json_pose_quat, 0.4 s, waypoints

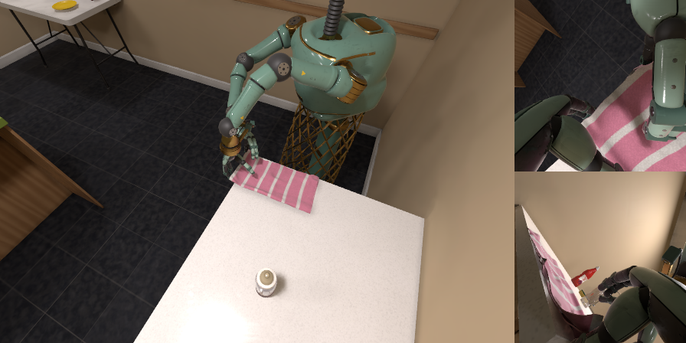R 383 159 38, 11 75 -65, -17 66 73, 71, tips 13 -2 104, 18 81 105, 3 81 105. L 436 222 34, -42 50 -76, -65 43 63, 76, tips 12 5 104, 18 -84 105, 4 -83 105. Camera 539 676 714, -19 -54 -82, -94 33 0
{"right": {"position": [0.383, 0.159, 0.038], "rotation": [0.088, -0.054, 0.908, 0.407], "gripper": 0.071, "thumb": [0.013, -0.002, 0.104], "index": [0.018, 0.081, 0.105], "middle": [0.003, 0.081, 0.105]}, "left": {"position": [0.436, 0.222, 0.034], "rotation": [0.082, 0.417, -0.840, -0.336], "gripper": 0.076, "thumb": [0.012, 0.005, 0.104], "index": [0.018, -0.084, 0.105], "middle": [0.004, -0.083, 0.105]}}

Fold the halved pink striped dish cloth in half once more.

{"right": {"position": [0.385, 0.157, 0.034], "rotation": [0.089, -0.060, 0.906, 0.409], "gripper": 0.061, "thumb": [0.013, 0.003, 0.104], "index": [0.018, 0.076, 0.105], "middle": [0.003, 0.074, 0.105]}, "left": {"position": [0.439, 0.220, 0.032], "rotation": [0.088, 0.419, -0.839, -0.335], "gripper": 0.071, "thumb": [0.013, 0.001, 0.105], "index": [0.018, -0.081, 0.106], "middle": [0.004, -0.082, 0.105]}}
